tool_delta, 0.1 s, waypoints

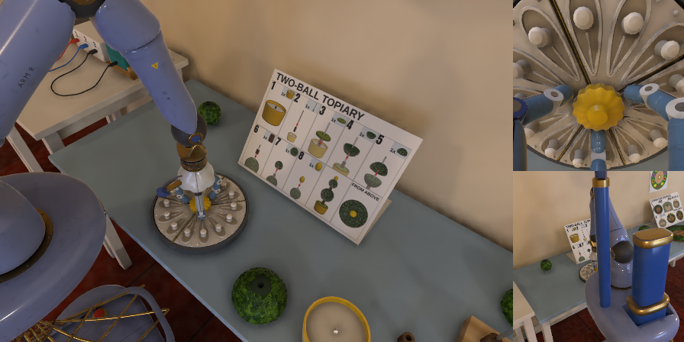R -122 703 529, 0 100 0, -21 0 98, 62, tips 0 -39 146, 34 20 146, -34 20 146. Base. Camera 743, 3 74 68, 100 -4 0

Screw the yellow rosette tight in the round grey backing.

R500500500500500417499t500500500i500500500m500501499 B501500500
